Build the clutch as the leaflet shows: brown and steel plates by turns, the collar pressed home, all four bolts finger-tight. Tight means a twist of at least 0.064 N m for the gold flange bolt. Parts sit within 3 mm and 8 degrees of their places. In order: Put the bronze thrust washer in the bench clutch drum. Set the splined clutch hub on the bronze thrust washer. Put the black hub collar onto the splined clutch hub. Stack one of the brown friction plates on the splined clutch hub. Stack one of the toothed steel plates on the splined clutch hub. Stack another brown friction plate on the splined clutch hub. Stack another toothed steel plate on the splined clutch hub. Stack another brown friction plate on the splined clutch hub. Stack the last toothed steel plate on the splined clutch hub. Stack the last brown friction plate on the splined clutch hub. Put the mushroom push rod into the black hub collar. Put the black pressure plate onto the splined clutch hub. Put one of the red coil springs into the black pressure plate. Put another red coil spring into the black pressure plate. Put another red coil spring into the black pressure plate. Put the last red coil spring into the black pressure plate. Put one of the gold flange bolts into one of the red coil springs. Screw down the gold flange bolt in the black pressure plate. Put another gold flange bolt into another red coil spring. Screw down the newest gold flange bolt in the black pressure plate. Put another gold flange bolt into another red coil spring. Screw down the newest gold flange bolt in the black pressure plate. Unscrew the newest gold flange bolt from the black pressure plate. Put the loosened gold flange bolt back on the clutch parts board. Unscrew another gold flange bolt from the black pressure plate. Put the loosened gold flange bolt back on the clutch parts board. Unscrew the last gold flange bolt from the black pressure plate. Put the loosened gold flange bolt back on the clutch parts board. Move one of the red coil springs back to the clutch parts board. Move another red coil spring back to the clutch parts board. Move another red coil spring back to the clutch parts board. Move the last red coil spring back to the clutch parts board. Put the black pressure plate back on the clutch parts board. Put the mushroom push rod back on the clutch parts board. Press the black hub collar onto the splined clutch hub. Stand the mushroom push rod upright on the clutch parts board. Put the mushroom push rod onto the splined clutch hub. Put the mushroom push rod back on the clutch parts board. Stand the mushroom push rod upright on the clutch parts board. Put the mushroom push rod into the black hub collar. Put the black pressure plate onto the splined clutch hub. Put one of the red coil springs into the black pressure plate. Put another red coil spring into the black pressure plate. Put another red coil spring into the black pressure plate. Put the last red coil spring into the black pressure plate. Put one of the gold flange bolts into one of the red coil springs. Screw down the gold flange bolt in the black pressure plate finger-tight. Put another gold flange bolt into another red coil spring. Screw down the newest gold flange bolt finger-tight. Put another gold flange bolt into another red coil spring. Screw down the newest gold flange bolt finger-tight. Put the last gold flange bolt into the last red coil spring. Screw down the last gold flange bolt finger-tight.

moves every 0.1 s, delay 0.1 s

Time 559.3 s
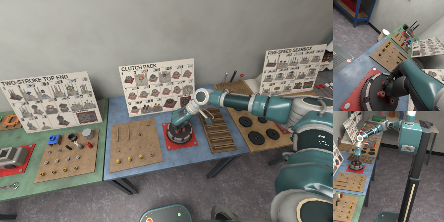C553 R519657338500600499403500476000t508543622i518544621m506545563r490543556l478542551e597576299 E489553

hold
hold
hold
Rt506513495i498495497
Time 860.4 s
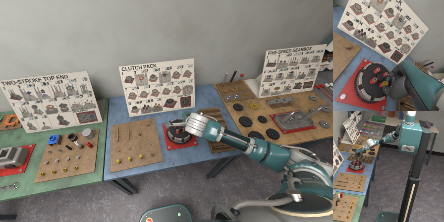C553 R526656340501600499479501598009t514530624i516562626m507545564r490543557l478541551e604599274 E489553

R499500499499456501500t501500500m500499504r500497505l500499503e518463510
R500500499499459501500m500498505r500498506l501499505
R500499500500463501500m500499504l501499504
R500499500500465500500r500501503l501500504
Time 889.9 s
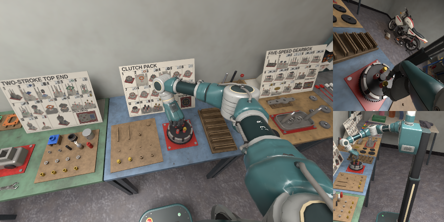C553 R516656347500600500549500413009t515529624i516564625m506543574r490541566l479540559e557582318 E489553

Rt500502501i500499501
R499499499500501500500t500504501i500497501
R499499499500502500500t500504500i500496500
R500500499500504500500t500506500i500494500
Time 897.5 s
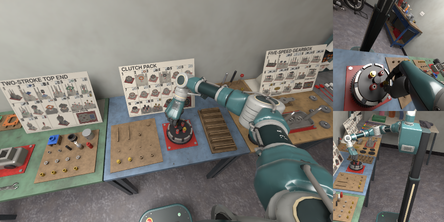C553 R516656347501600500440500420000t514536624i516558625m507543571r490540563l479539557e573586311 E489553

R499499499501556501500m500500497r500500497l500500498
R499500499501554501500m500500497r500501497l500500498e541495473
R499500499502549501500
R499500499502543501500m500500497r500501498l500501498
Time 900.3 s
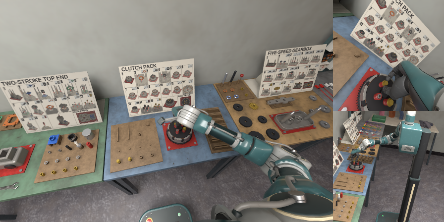C553 R516656348502600499464501593009t514530625i515563625m507545563r490542556l478542551e594606280 E489553

R499499499500449501500r500499502l501497503e525452521
R500499499500455501500t501500500m500499507r500499506l500499504e516451526
R501499500499460501500m500499504r500499504l501498504e506458526
R501499500499463500500i499500500m500498505l501499505
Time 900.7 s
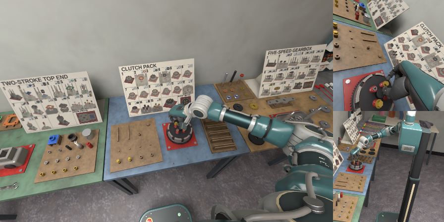C553 R516656347501600500413501549010t514529625i516564625m507544568r490541561l478540555e600587290 E489553

R500498500499462500500m499499504r500500502
R498499498499460501500
R498498499499458501500r500500502l500500502
R499499499500453500500m500501502r500500502
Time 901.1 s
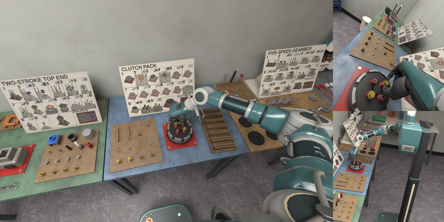C553 R516656347501600500400501493009t514529625i515564625m506542572r490541563l479539558e594587296 E489553

R499499499500449500500r500500502e464502527
R499499499499447500500r500500502
R499499499499446499500
R499500498500445498500e454493527
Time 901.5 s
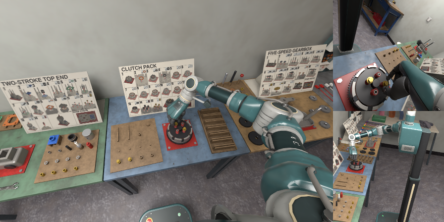C553 R516656347499600500433499425010t514529625i515564625m506543574r490540565l479539559e578588307 E489553

R500500499500446498500m500500501
R500499500500446498500e459489519
R500500499500446498500
R500500499500446498500
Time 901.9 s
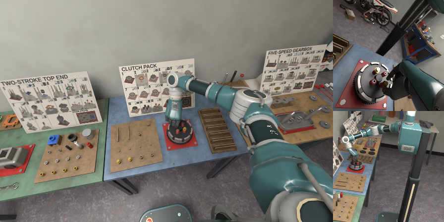C553 R516656347499600500507500400010t514529625i515564625m506543574r490541566l479539559e562583316 E489553

R501500499500452498500
R501499499500472499500
R500499500501491499500
hold
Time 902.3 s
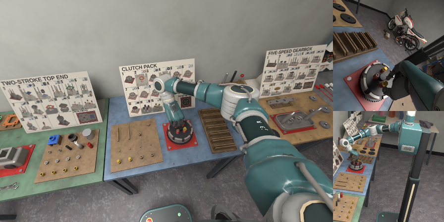C553 R516656347500600500550500413010t514529625i515564625m506543574r490541566l479539559e558582318 E489553

hold
R499500498500501499500t501506500i501496500
R499499498500503500500t501507500i501495500
R499499499500505500500t500507500i500495500
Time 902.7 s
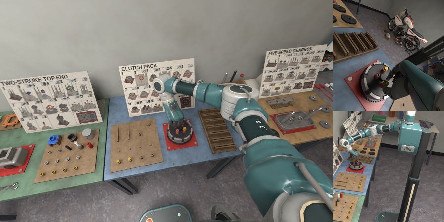C553 R516656347500600500548500412004t515533625i516561626m506543574r490541566l479539559e557582318 E489553

R500500499500508500500i500495500
R500500498500517500500t500501499i500495500e504500499
R500500499501529500500t501506498i501496499
R499500499501542500500t501511496i501494497m500500498r500500498l500501498
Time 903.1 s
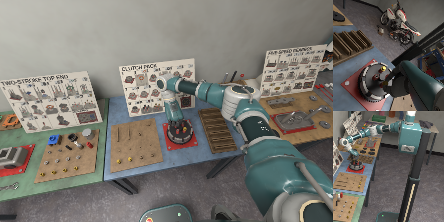C553 R516656347500600500524500403001t514534625i516558626m506543574r490541566l479539559e560583317 E489553

R499500499501551501500t503515495i502490495m500500497r500500497l501500497
R499500499500554501500i502489496m500500497l501501497e534507486
R499500499500555501500t503513496m500500497r500500497l501501497
R499499499501555501500m500500497r500500497
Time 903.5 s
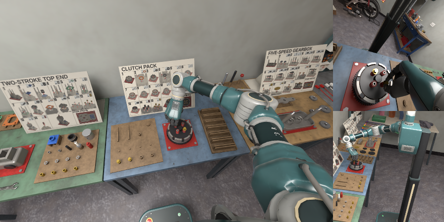C553 R516656347501600500448500414000t514536624i516558625m506543571r490541562l479540556e573586311 E489553

R499499499501555501500m500500497l500500498e545502475
R499500499501555501500t502512496m500500497r500500497l500500498
R499500499501555501500
R499500499501549501500m500500497r500501497l500501498
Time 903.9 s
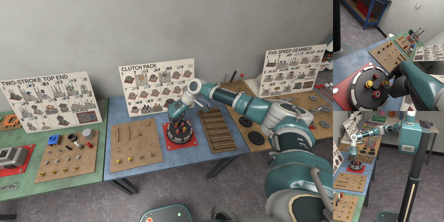C553 R516656348501600499405501470000t514537624i517559625m506544568r490540559l479540554e587586302 E489553

R499500499501543500500e525490483
R499500499501540500500m500500497l500501498
R498500499501538501500t503512496r500501499e514501485
R498500498501537501500e509517480
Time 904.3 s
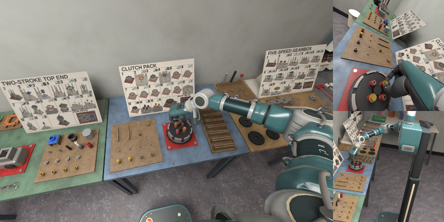C553 R516656348501600500406501533000t515536624i517558625m507544564r490541557l478541551e598583295 E489553

R498500498501538500500m500501499r499501499e502531476
R497499498501542500500e493545472
R498499499501547500500e483552471
R499499500501552500500
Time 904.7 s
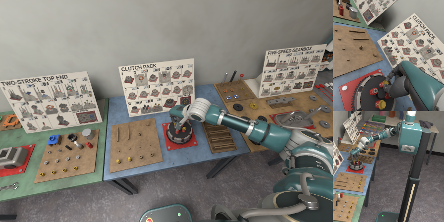C553 R515656348500600500447501585000t514536624i517558625m507545563r490542556l478542551e597601282 E489553

R499499500501555500500
R499499500501557500500
R499499500500557500500
R499499499500556500500e443528506
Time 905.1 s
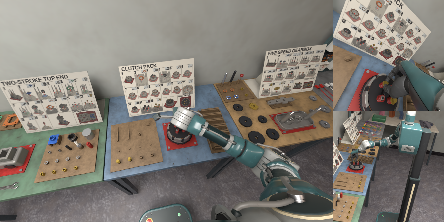C553 R516656348499600500517500599000t514536624i517558625m507545563r490542556l478542551e585614279 E489553

R499499499500553499500
R498499499500535498500
R498499498500514499500
Rt505513496r500501500
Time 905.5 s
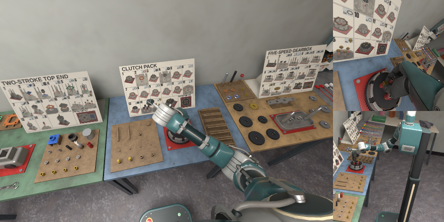C553 R516657348500600501571500571000t514536624i517558625m507545563r490542556l478542551e565624281 E489553

R499499499499500499500
hold
hold
R499499499500497500500t503510497i500492497
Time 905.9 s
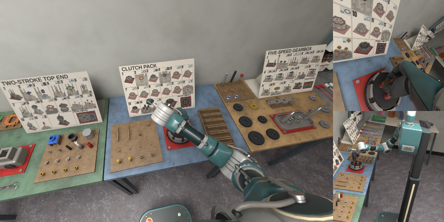C553 R516657348501600500571500570000t515536624i517558625m507545563r490543556l478542551e563624281 E489553

R500498498500491500500t501504499i500497499
R500498499500474500500t500499500i501500500
R499498499500457500500i501501500e548481497
R500499498500448500500t500499500i500502500
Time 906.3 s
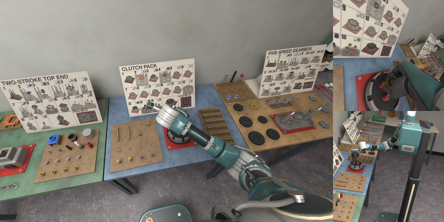C553 R516656348500600500550500587003t515534625i517559625m507545563r490543556l478542551e569622280 E489553

R500499498499446500500t500499500i499502500
R499499498499446500500t499496500i499504500m500500501r500499501l500500501
R498499499500446500500t499496499m500500502r500498503l500499504
R499500498500447500500m500499507r500497504l500499503e532459511
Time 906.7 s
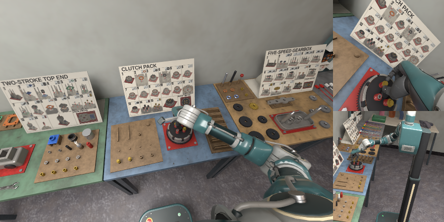C553 R516656348501600500464501593009t515530625i516563625m507545564r490542557l478541552e593606280 E489553

R499500498499449501500t500499500m500499504r500499506l501498505e525451522
R500499499499455501500m500498505l501500503e516450527
R501499500500460501500i499500500m500499504r500500504l500500503e506458526
R501499499500463501500l500500502
